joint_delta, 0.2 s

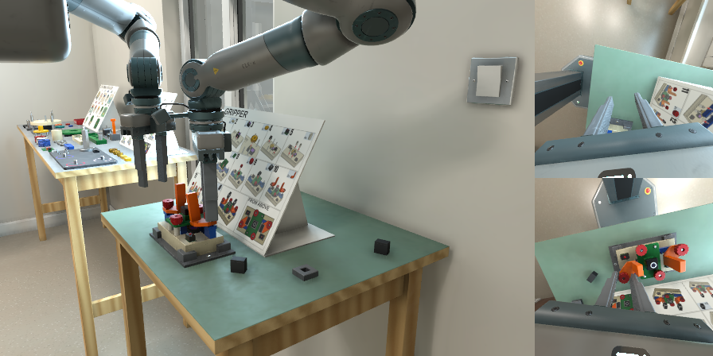R joints 75 24 -119 130 -125 74 -45, 350 -86 90, 1 0 -100, 34 94 0, 30. L joints 78 39 -126 138 -131 70 -140, 331 191 100, 0 0 -100, 94 34 0, 50. Torso joints 917. Base. Camera -1 -801 367, 55 80 -25, 83 -56 0

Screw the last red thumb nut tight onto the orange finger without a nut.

R502498500499505500483488 B500500500
